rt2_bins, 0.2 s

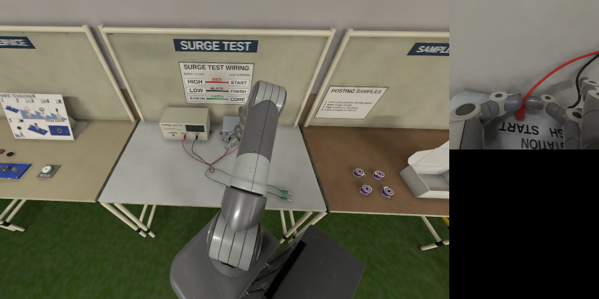R 471 -534 36, 13 -10 -99, 63 78 0, 1, tips 0 -15 156, 30 102 174, 0 10 159, -30 107 171. Base. Head -45 50. Camera -8 105 895, 46 -46 -76, -71 -71 0

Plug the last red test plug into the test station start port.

0 128 128 128 128 128 128 255 128 128 128 128 128 128 128 128 128 128 124 130 128 128 128 128 128
